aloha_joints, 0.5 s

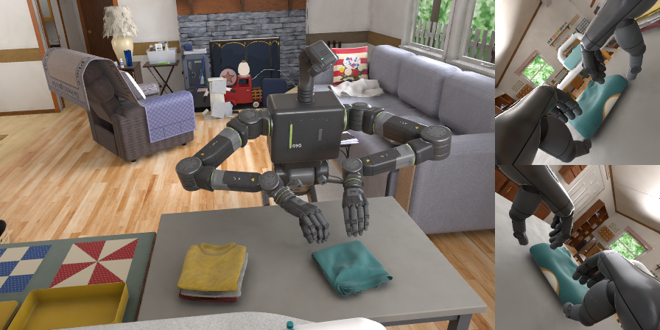R joints 73 48 -74 116 26 -39 43, 567 -73 852, 48 21 -85, 63 59 50, 40, tips 15 20 125, 21 74 126, 4 74 125, -13 75 122, -28 77 109. L joints 98 34 -105 121 10 -71 87, 547 40 851, 52 -3 -86, -80 33 -50, 40, tips 15 -19 124, 21 -74 125, 4 -74 125, -12 -75 122, -27 -77 109. Torso joints 182. Base. Camera 1495 -334 1547, -90 6 -42, 8 100 -4
[1.703, 0.590, -1.832, 2.118, 0.174, -1.245, 1.525, 0.41, 0.015, -0.019, 0.124, 0.021, -0.074, 0.125, 0.004, -0.074, 0.125, -0.012, -0.075, 0.122, -0.027, -0.077, 0.109, 1.280, 0.835, -1.295, 2.018, 0.448, -0.686, 0.750, 0.41, 0.015, 0.020, 0.125, 0.021, 0.074, 0.126, 0.004, 0.074, 0.125, -0.013, 0.075, 0.122, -0.028, 0.077, 0.109, 0.182, 0.000, 0.000, 0.000]

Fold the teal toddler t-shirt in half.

[1.664, 0.573, -1.862, 2.088, 0.061, -1.254, 1.547, 0.41, 0.015, -0.019, 0.124, 0.021, -0.074, 0.125, 0.004, -0.074, 0.125, -0.012, -0.075, 0.122, -0.027, -0.077, 0.109, 1.207, 0.815, -1.270, 1.991, 0.319, -0.641, 0.777, 0.41, 0.015, 0.020, 0.125, 0.021, 0.074, 0.126, 0.004, 0.074, 0.125, -0.013, 0.075, 0.122, -0.027, 0.077, 0.109, 0.183, 0.000, 0.000, 0.000]
